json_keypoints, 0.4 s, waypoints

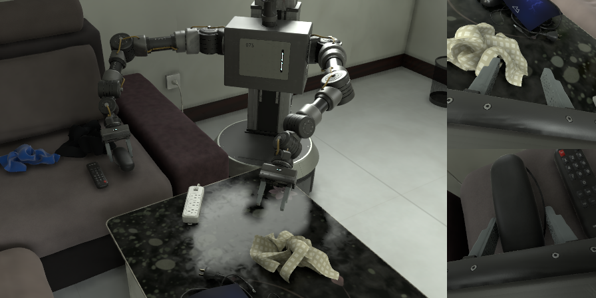R 605 -472 8, 56 44 -71, 61 -79 -1, 67. L 881 171 121, 87 -8 -49, -9 -100 1, 64. Camera 2007 321 1026, -82 -22 -53, -26 97 0
{"right": {"points": [538.6, -524.0, 93.4, 578.5, -437.1, 8.7, 631.9, -506.2, 8.1]}, "left": {"points": [777.1, 180.5, 179.9, 877.2, 128.7, 121.0, 884.7, 212.4, 120.1]}}

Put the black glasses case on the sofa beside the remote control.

{"right": {"points": [538.5, -523.7, 76.3, 585.2, -445.4, -8.3, 625.4, -497.3, -8.7]}, "left": {"points": [776.8, 179.0, 180.1, 877.1, 127.6, 121.3, 884.7, 211.3, 121.0]}}
